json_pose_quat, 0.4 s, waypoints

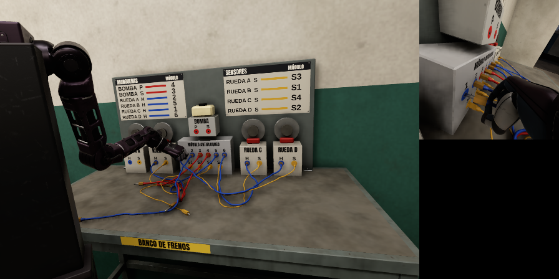R 335 -528 89, 28 -37 -89, -65 -75 10, 0, tips 14 31 89, 16 47 92, 5 38 53, -8 36 47, -18 35 43. Base. Camera -688 -199 423, 88 -41 -22, -44 -90 -7
{"arm": {"position": [0.335, -0.528, 0.089], "rotation": [0.128, 0.914, -0.331, 0.198], "gripper": 0.000, "thumb": [0.014, 0.031, 0.089], "index": [0.016, 0.047, 0.092], "middle": [0.005, 0.038, 0.053], "ring": [-0.008, 0.036, 0.047], "little": [-0.018, 0.035, 0.043]}, "base": [0.000, 0.000, 0.000]}

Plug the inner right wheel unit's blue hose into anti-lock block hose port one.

{"arm": {"position": [0.338, -0.530, 0.089], "rotation": [0.128, 0.914, -0.329, 0.199], "thumb": [0.016, 0.045, 0.082], "index": [0.019, 0.032, 0.083], "ring": [-0.008, 0.035, 0.047]}}
